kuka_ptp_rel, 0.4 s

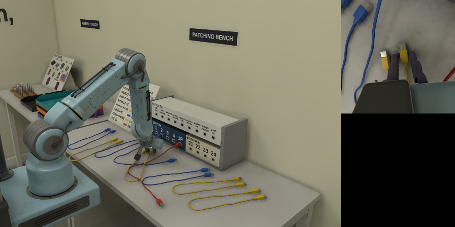R joints -1 54 11 117 -17 -24 -1, 585 135 765, 45 33 -83, 59 -81 0, 22. Torso joints 512. Base. Camera -250 -969 1446, 62 71 -33, 75 -66 0

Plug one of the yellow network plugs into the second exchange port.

PTP_REL {A1 0.01, A2 -0.06, A3 0.06, A4 0.00, A5 -0.05, A6 0.15, A7 0.02}
GRIP(8.6)
